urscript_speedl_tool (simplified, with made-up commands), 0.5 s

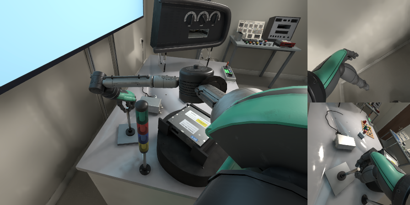R -119 454 497, 0 100 0, 77 0 64, 9, tips 13 35 124, 24 65 125, 5 54 123, -10 42 56, -22 41 52. L -497 465 49, 1 100 -1, 97 -1 -23, 96, tips 15 12 123, 21 -106 124, 4 -106 125, -13 -107 122, -28 -104 102. Base. Head -42 38. Camera 1412, 2 64 77, 100 -3 0

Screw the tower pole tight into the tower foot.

right: speedl(in_tool([0.000, 0.000, 0.000, 0.00, 0.00, 0.00]), a=5)
right: rq_move(208)
right: set_thumb([0.001, -0.003, 0.001])
right: set_index([0.000, -0.006, 0.002])
right: set_middle([0.002, 0.007, 0.002])
right: set_ring([0.000, -0.002, 0.013])
right: set_little([0.001, -0.002, 0.013])
left: speedl(in_tool([0.000, 0.000, 0.000, 0.00, 0.00, 0.00]), a=5)
left: rq_move(0)
left: set_thumb([0.000, 0.000, 0.000])
left: set_index([0.000, 0.000, 0.000])
left: set_middle([0.000, 0.000, 0.000])
left: set_ring([0.000, 0.000, 0.000])
left: set_little([0.000, 0.000, 0.000])
set_base([0.000, 0.000, 0.000])
set_head([0.00, 0.00])
